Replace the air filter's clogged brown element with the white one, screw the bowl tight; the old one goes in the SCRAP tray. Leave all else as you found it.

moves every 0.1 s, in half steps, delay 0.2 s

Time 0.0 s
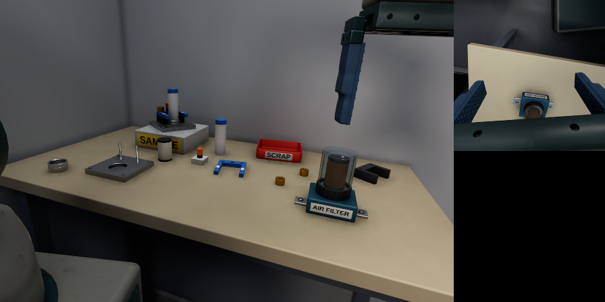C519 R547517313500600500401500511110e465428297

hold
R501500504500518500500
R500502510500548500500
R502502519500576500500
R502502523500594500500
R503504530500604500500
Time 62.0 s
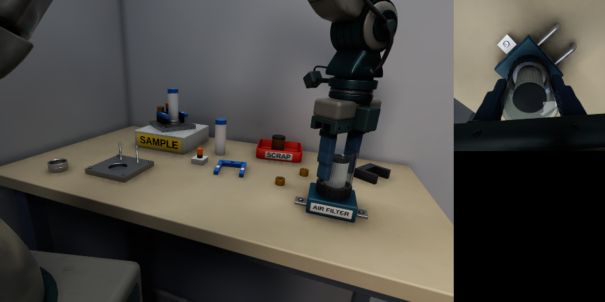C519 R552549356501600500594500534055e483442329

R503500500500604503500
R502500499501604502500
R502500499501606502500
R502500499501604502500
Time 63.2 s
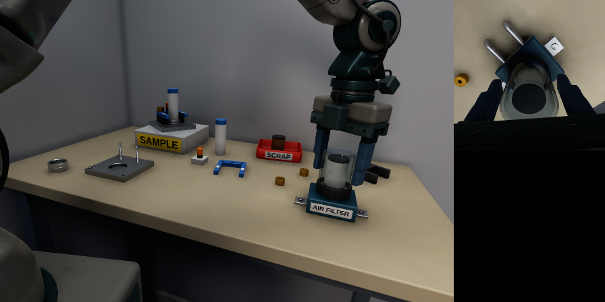C519 R553549356500600500562500422067e478445339

R499500498500394500500
R500498500502394499500
R500498500502394499500
R500500500500394500500
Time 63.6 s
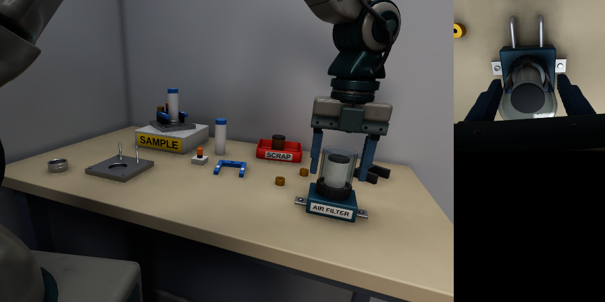C519 R552549356500600500599500488067e481443333

R498500501500394500500
R500500500500394500500
R499500498500394500500
R500500500500396500500
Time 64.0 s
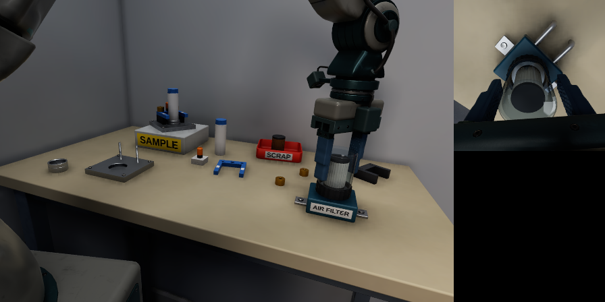C519 R552549356500600500578500563067e484442327

R500500500500396500500e515498471
R500498500500394500500
R502498499500394500500
R500500500500394500500
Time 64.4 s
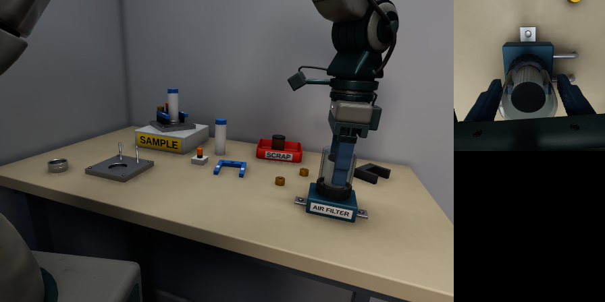C519 R552549356500600500499500600067e487441322

R498502501500394500500
R500500500500394500500
R500500500500394500500
R500500500500396500500
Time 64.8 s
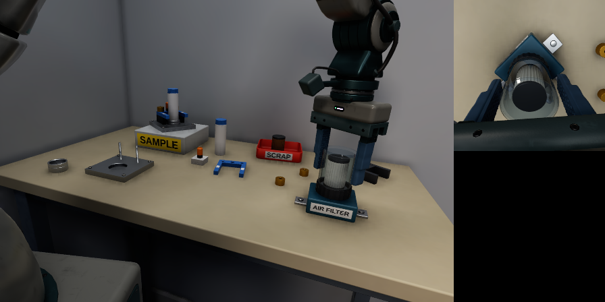C519 R552549356500600500434500575067e490441317

R499500498500396500500
R499500498500394500500e519502473
R500500500500394500500
R500500500500394500500
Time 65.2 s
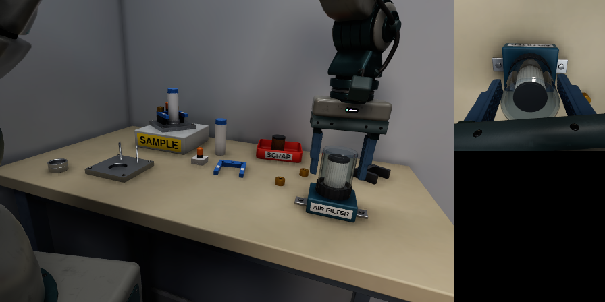C519 R552549356500600500400500505067e493442312

R498500501500394500500
R500500500500394500500
R502500499500396500500
R500500500500396500500
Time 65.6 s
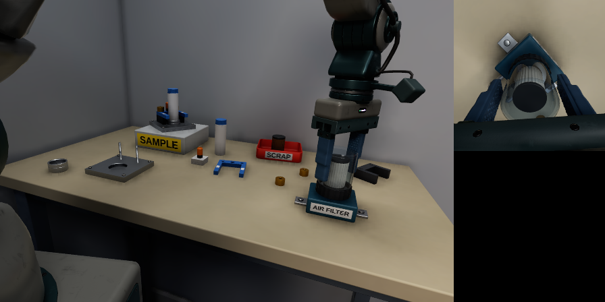C519 R552549356500600500427500432067e496442307

R500500500500394500500
R500500500500394500500e523512470
R500500500500394500500
R500500500500398500500
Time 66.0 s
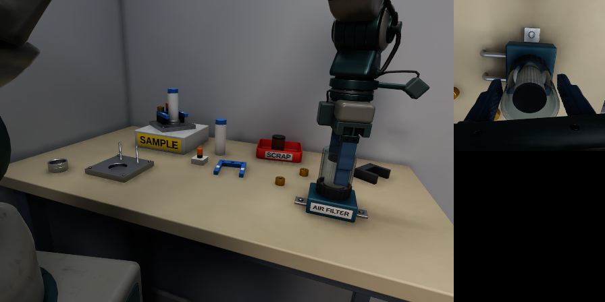C519 R552549356500600500498500400067e500444301

R498500501500414500500
R500500500500436500500
R500500500500466500500
hold
